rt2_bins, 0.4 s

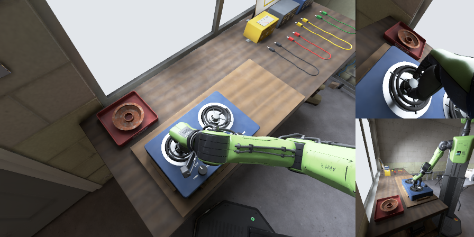R 407 -310 106, -1 -1 -100, 79 -61 0, 15, tips 15 25 124, 15 68 125, 7 43 74, -10 40 66. Base. Camera 357 -104 696, 12 -46 -88, -97 -23 -2

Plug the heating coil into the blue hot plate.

0 128 128 139 128 128 123 215 128 128 128 128 128 128 128 128 128 128 128 128 128 128 128
